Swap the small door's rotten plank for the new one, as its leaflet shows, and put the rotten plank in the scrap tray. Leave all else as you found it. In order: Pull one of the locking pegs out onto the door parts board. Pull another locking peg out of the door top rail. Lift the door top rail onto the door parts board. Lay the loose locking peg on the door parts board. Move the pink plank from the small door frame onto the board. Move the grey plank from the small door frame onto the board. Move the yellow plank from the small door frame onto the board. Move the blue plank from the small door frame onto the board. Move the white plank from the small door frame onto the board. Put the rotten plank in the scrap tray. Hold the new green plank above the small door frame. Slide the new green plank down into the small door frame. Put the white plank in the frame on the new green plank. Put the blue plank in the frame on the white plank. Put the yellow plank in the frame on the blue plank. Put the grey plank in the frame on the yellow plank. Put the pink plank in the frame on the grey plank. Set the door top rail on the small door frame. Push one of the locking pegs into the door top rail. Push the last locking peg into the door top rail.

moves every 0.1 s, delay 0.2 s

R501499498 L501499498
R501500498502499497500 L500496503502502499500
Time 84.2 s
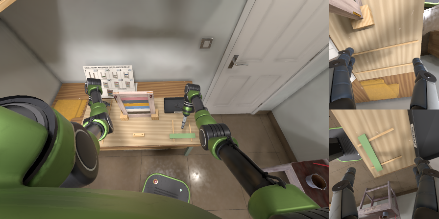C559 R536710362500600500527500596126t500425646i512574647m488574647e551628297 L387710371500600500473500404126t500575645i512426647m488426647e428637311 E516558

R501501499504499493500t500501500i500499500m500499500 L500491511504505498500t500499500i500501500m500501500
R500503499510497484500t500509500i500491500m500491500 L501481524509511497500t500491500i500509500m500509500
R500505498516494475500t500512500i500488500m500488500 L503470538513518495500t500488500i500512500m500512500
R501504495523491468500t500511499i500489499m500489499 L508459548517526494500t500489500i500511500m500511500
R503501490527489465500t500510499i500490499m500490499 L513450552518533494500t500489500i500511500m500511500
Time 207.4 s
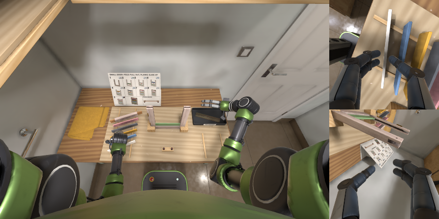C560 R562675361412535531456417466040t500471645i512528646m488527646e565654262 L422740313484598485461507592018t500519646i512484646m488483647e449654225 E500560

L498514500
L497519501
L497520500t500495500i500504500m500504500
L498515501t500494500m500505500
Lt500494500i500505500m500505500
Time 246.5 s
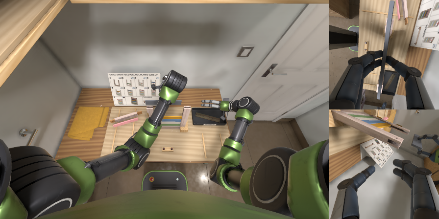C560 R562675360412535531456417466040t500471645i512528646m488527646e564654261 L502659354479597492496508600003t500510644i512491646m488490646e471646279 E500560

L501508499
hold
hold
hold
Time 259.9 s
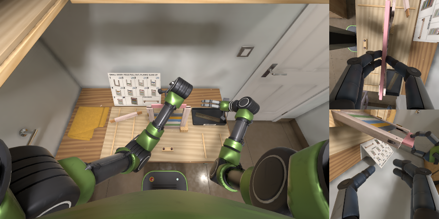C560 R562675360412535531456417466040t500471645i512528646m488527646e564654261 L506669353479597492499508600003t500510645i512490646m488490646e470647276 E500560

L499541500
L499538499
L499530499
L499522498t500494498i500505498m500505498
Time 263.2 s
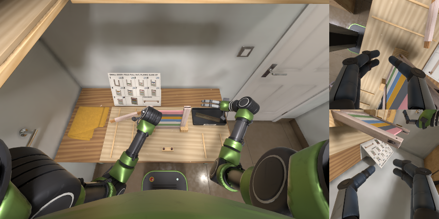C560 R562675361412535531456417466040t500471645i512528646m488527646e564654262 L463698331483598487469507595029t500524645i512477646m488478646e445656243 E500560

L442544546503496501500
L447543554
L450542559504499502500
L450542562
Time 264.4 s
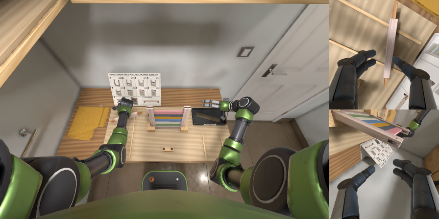C560 R562675360412535531456417466040t500471645i512528646m488527646e565654261 L421734372481598491463502593035t500527645i512474646m488474646e444649279 E500560

L499509501
hold
hold
hold
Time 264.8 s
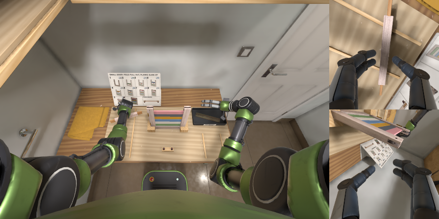C560 R562675360412535531456417466040t500471645i512528646m488527646e564654261 L420739373481598492464501593035t500527645i512474646m488474646e443648283 E500560

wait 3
L501499499
hold
L501499499
hold
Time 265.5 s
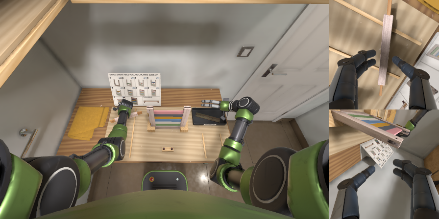C560 R562675360412535531456417466040t500471645i512528646m488527646e564654261 L421739374481598492464500593035t500527645i512474646m488474646e444648283 E500560

hold
L499504499
L498509499
L496518499
L496524499501500500500
L497524499
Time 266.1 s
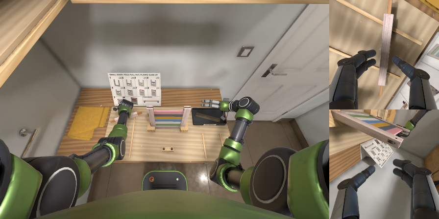C560 R562675360412535531456417466040t500471645i512528646m488527646e564654261 L420741374481598492464501593035t500527645i512474646m488474646e443647285 E500560

L498519499t500496500i500503500m500503500
L499511499t500489500i500511500m500511500
Lt500495499i500504500m500504500
Lt500498500
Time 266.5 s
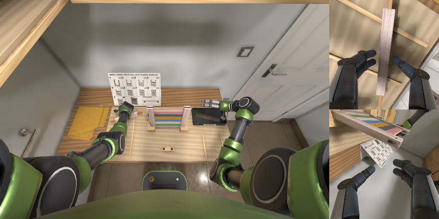C560 R562675360412535531456417466040t500471645i512528646m488527646e564654261 L420748374481598492464500593032t500525645i512476646m488476646e443644290 E500560

L500500498t500497500i500504500m500499500
Li500504500
Li500504500
Lt500496498i500503499m500504499
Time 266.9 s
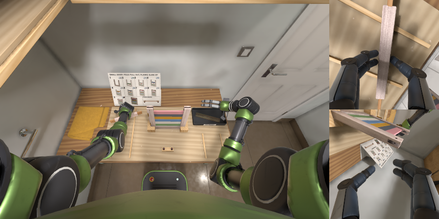C560 R562675360412535531456417466040t500471645i512528646m488527646e564654261 L419749374481598493464500593021t500519645i512482646m488479646e442644291 E500560

Lt500487495i500510497m500510497
Lt500480490i500516493m500516494
L500498499t500479490i500518493m500516494
L500493499i500518493m500516494
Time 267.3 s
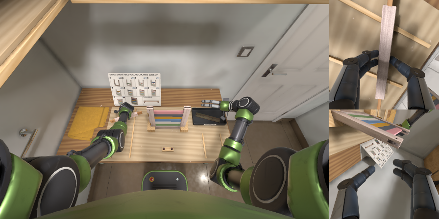C560 R562675360412535531456417466040t500471645i512528646m488527646e564654261 L419749374481598493464500593017t500516644i512482646m488482646e443644291 E500560

L500485499
L501472500
L502460499
L503447497
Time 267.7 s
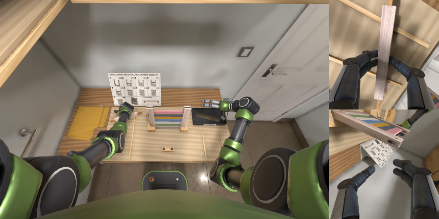C560 R562675360412535531456417466040t500471645i512528646m488527646e564654261 L419747373481598493464500593016t500515644i512482646m488482646e443645287 E500560

L504439495499499500500
L506430494499498500500
L509423495498498499500
L511417495498497499500
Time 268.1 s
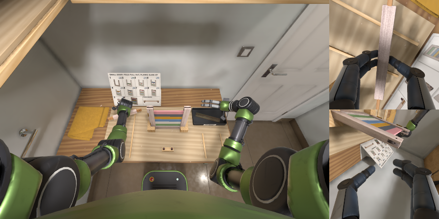C560 R562675360412535531456417466040t500471645i512528646m488527646e564654261 L421729373481598493463500593016t500515644i512482646m488482646e444650278 E500560

L511414494
L512412491498497499500
L512412489498497499500
L512411488497497499500
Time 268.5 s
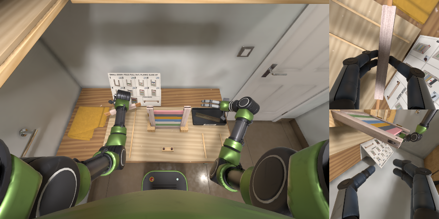C560 R562675360412535531456417466040t500471645i512528646m488527646e564654261 L424704372482598491461501592016t500515644i512482646m488482646e445651274 E500560

L513410489t500481492i500519492m500517494
L519413489
L527419488498500500500
L544436486498503500500
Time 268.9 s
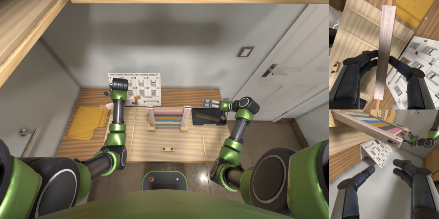C560 R562675360412535531456417466040t500471645i512528646m488527646e564654261 L428677368483598489459503591016t500515644i512483646m488482646e446650277 E500560

L560454484498507501500
L574472483498510501500
L582484483498513502500
L587492483499514502500
